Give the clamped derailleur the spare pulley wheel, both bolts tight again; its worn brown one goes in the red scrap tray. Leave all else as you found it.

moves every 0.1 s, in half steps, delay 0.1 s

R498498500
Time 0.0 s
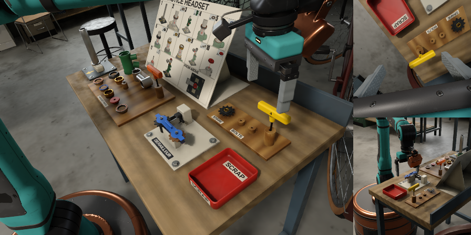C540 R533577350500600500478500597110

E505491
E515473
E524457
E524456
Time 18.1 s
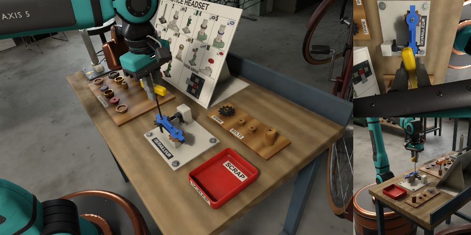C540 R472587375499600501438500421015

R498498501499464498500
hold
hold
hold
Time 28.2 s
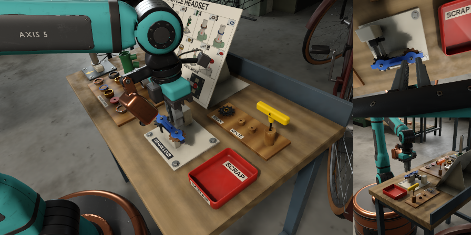C540 R484599360500600500551500414015

hold
hold
R498500499
hold
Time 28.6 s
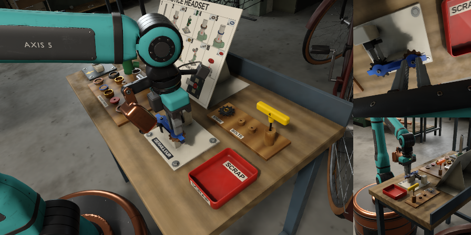C540 R483604360500600500549500413015

hold
R497502496
R497506496
R497508496
R497506498
hold
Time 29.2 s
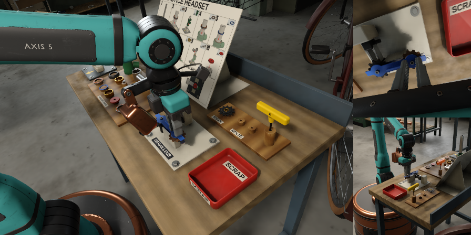C540 R483605360500600500549500413015

R498502499
hold
R498500499500492500485
R498498499500454500500
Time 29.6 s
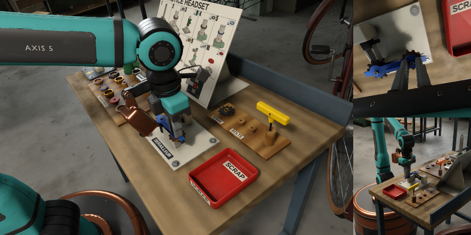C540 R483606360500600500549500413015

R498496499500410500500
R498496499500374500500
R498496499500360500500
R497496500500354500500
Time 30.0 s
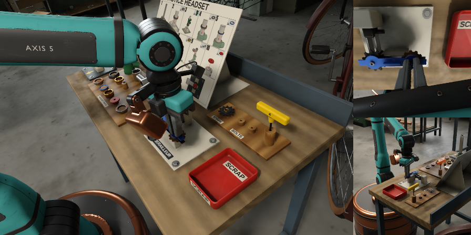C540 R483606360500600500578500438007

R497496499500354500500
R498496501499352498500
R498494500500352498500
R498494500500352498500
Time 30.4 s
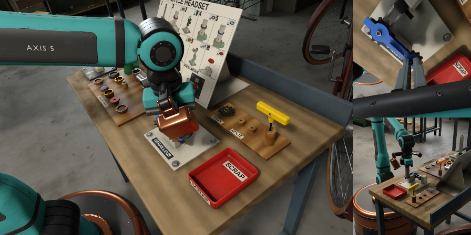C540 R483606360500600500599500515007

R498494499500352500500
R498494499500352500500
R499494499500352500500
R497492499500352500500
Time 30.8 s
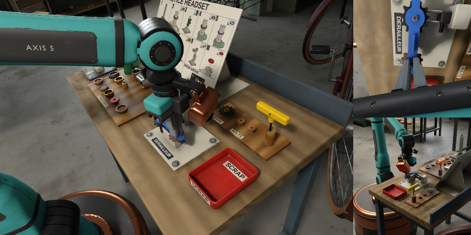C540 R483606360500600500556500583007

R497492499500354500500
R498492498500354500500
R498492498500352500500
R497494497500352500500
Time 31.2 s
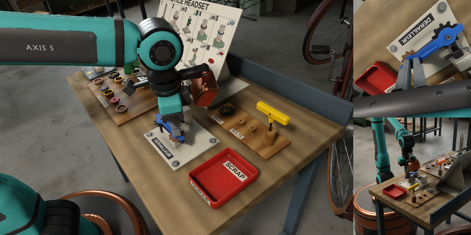C540 R483606360500600500477500597007

R496494498500352500500
R497494498499352502500
R496494495498352501500
R498494497498352501500
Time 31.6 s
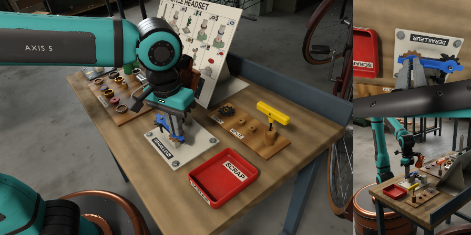C540 R483606360501600500413501549007

R497494497499354503500
R498494496498354502500
R498494496498352502500
R497494495500352500500
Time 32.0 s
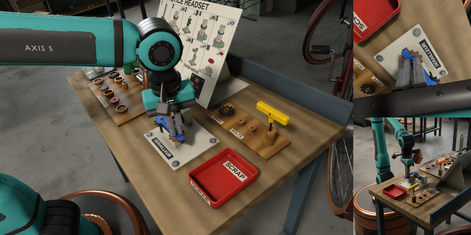C540 R483606360500600500405500469007

R498496496500352500500
R498496496499352499500
R499496496497360500500
R498496496497398499500
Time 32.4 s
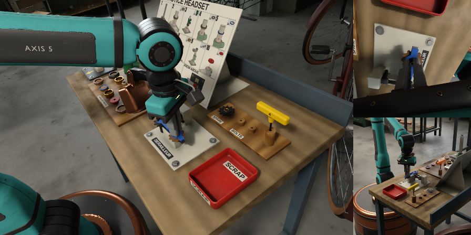C540 R482606360500600501459501409007

hold
hold
R498496496
hold
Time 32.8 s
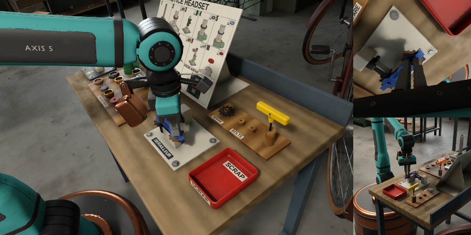C540 R482606360500600501502501400007

hold
R498498498500500500500
hold
hold
hold
R498498500500500500500
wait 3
R498498498500508500514
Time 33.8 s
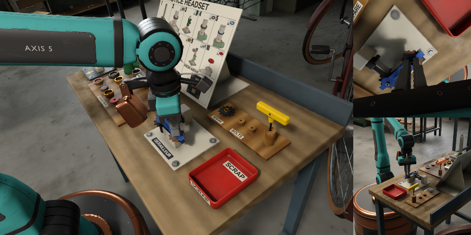C540 R482606360500600501503501400007

R498496498498540500507
R498496498498576500500
R498496498498610500500
R498498498500630500500
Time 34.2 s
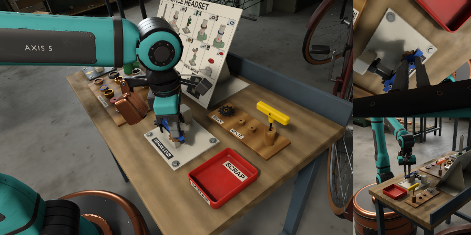C540 R482606360500600500486500401014

R497498499500640500500
R497498499502646499500
R498498501502646499500
R499498502501648498500
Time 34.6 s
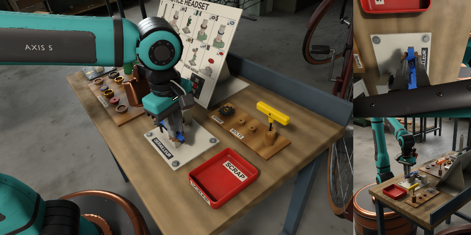C540 R482606360500600500422500437014

R499498502500648500500
R498498499500648500500
R498498500500648500500
R498498498502648500500
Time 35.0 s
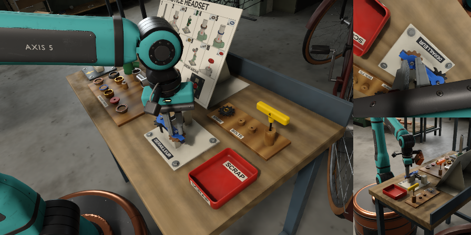C540 R482606360500600500401500515014

R497498499502648499500
R496498498500646500500
R496498499500646500500
R498496499500646500500
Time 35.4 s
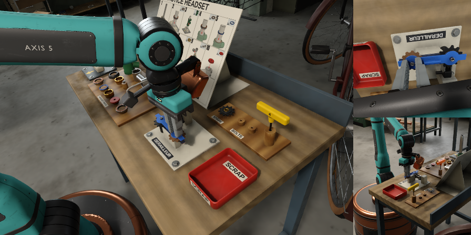C540 R482606360500600500444499583014

R498498499500648500500
R498498500498648500500
R498500500498648500500
R498500500500648500500
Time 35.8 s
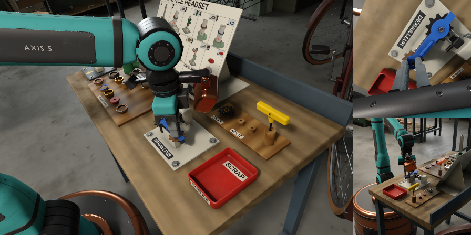C540 R482606360500600501523500597014

R498498501500648500500
R498498501500648500500
R500498500500648500500
R500498500500648500500
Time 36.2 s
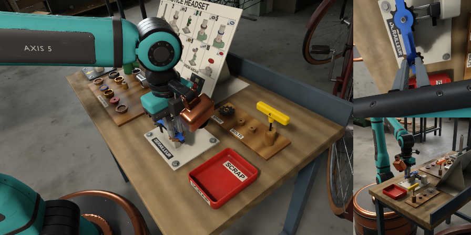C540 R482606360500600501587500549014

R500498500500646500500
R500496500500646500500
R500498500500648500500
R500498500501648502500
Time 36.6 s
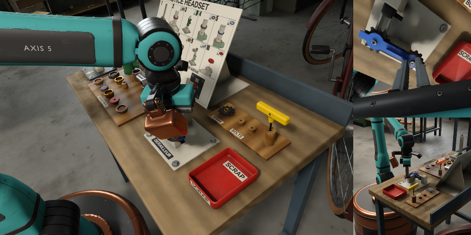C540 R482606360501600500595500469014

R498498501501620502500
R499498501500574500486
R498498499500504500500
R498498499500438500500
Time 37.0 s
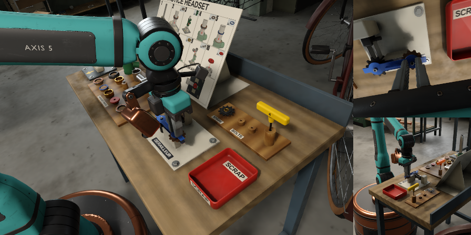C540 R483606360500600500553500415008

R498498499500388500500
R498500499500364500500
R499498499500356500500
R497498499500354500500
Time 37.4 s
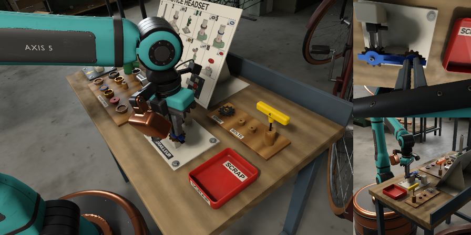C540 R483606360500600501585500448007

R497498499499354498500
R498498498500352498500
R496498498500352498500
R496498499500352500500
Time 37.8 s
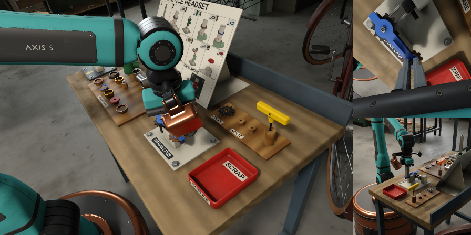C540 R483606360500600500596500527007

R496498498500352500500
R497498497500352500500
R497498500500352500500
R497498499500354500500
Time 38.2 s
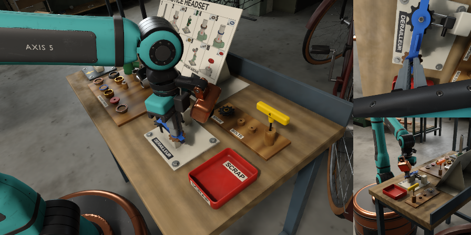C540 R483605360500600500545500589007

R498498499500354500500
R498496498500352500500
R498496500500352500500
R496496499500352500500
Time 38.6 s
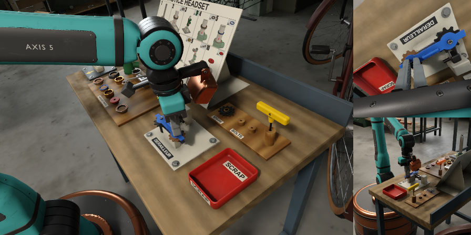C540 R483605360500600500465500594007

R497496498500352500500
R497496497500352500500
R496496498500352500500
R497498499500354500500
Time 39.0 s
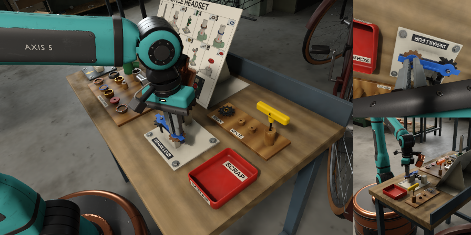C540 R483605360501600500407500537007

R498498498498354500500
R498498498498352500500
R499496498498352501500
R499496497499352502500
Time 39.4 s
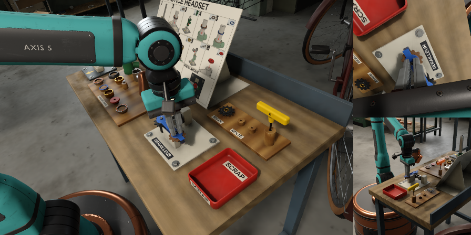C540 R483605360501600500410501457007

R498496499499352502500
R499496498500354500500
R497496499499382498500
R497496499499426498500
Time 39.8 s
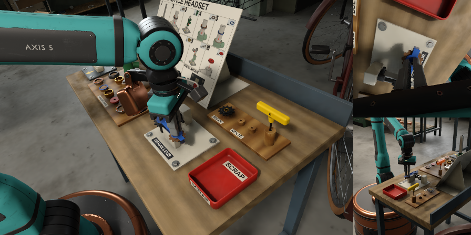C540 R483605360500600501470500405007

hold
hold
hold
hold
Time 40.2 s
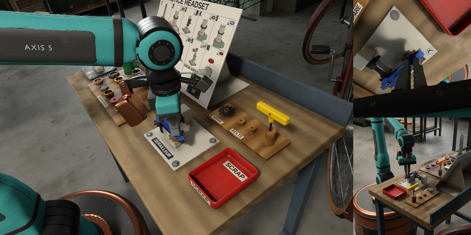C540 R483605360500600500502500400007

R498496498500508500515
R498498500500546500507
R498498500500590500500
R498500500500624500500
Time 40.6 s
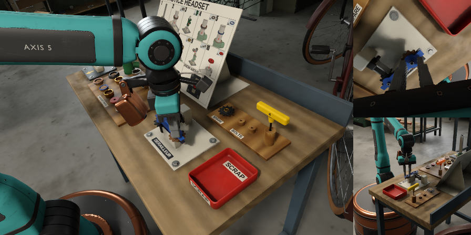C540 R482605360500600500496500400014

R498500500500640500500
R497498499501646502500
R497498499501648502500
R499498499500648500500
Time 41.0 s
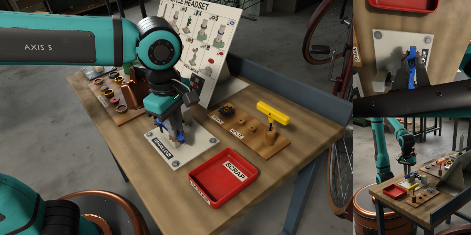C540 R482605360500600500431500428014

R498498499500648500500
R498498499500648500500
R498498500500648500500
R498500500500648500500
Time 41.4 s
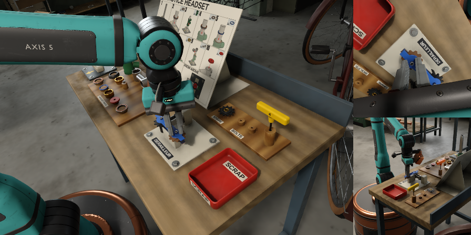C540 R482605360500600500400500503014

R498500499500646498500
R499500498499646498500
R499498498499648498500
R498498499500648500500
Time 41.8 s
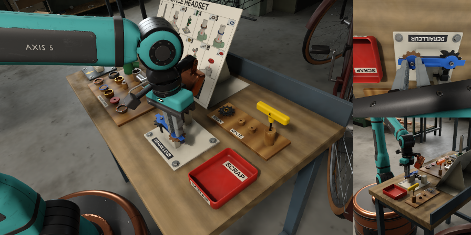C540 R483606360500600500434500575014

R498498499501648498500
R498498499501648498500
R498498500500648500500
R500498500500648500500
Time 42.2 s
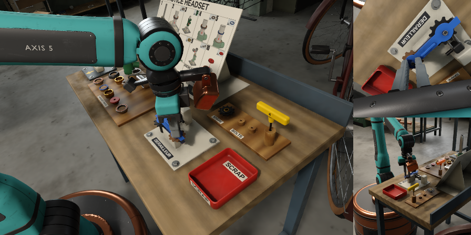C540 R483606360500600500511500599014

R500498500500646500500
R498498501500646500500
R497498500500646500500
R497498500500648500500
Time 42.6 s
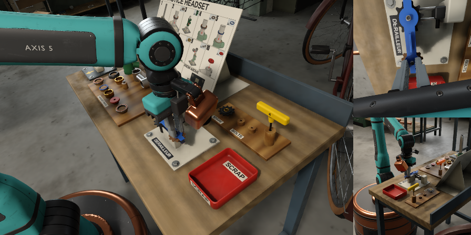C540 R483606360500600500580500559014

R498498499500648500500
R498498500500648500500
R498498500500648502500
R498500500500648502500
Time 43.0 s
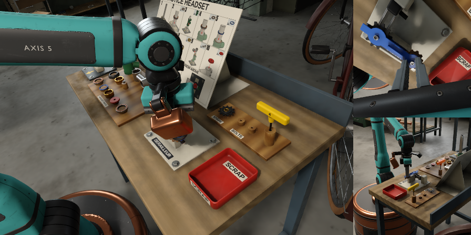C540 R483606360501600500598500481014

R500500500501640502500
R500498500500602500500
R500498500500550500486
R498498499500476500500
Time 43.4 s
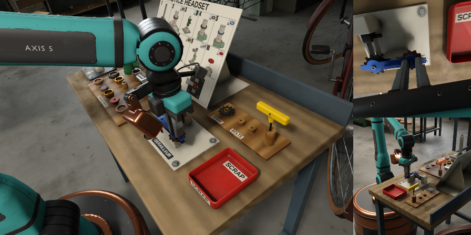C540 R483606360500600500557500418014

R498498499500416500500
R498498499500376500500
R498498499500360500500
R497498500499354498500
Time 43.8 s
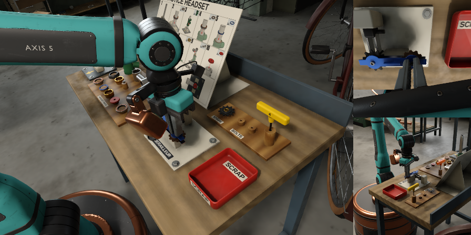C540 R483606360500600500578500438007

R497498499499354498500
R498498499499352498500
R496496498500352500500
R496496499500352500500
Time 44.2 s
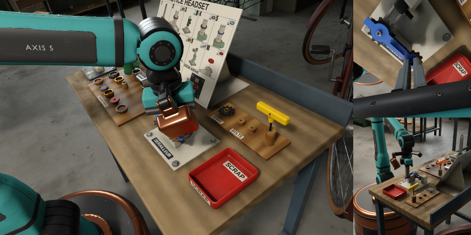C540 R483606360500600500599500515007

R496498499500352500500
R497498498500352500500
R496498499500352500500
R496498498500352500500
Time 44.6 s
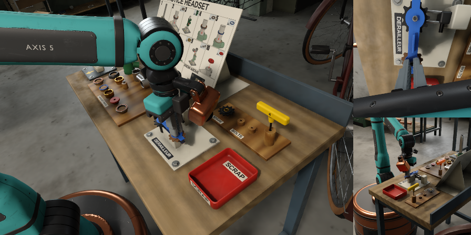C540 R483606360500600500556500583007

R497496499500354500500
R496496499500354500500
R496496500500352500500
R496496499500352502500
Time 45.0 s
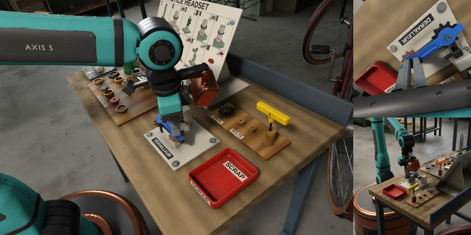C540 R483606360501600500477500597007

R496496498499352502500
R497496498499352502500
R497496497500352500500
R496496497501352502500
